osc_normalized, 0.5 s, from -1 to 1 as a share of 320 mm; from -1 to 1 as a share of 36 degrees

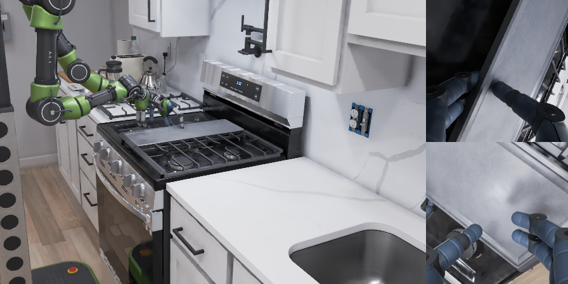R 475 -61 110, 27 22 -94, -74 -58 -35, 33, tips 0 -26 145, 12 25 146, -12 24 146. L 666 14 44, 37 -64 -67, 33 -59 74, 6, tips 0 3 143, 12 -18 147, -12 -21 145. Base. Camera -251 -1895 725, 47 82 -34, 87 -49 3

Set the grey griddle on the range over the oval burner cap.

[0.000, 0.000, 0.000, 0.000, 0.000, 0.000, 0.47, 0.000, 0.000, 0.000, 0.000, 0.000, 0.000, 0.000, 0.000, 0.000, -0.002, -0.004, 0.000, 0.000, 0.000, 0.000, 1.00, 0.000, 0.000, 0.000, 0.000, 0.000, 0.000, 0.000, 0.000, 0.000, 0.000, 0.000, 0.000]
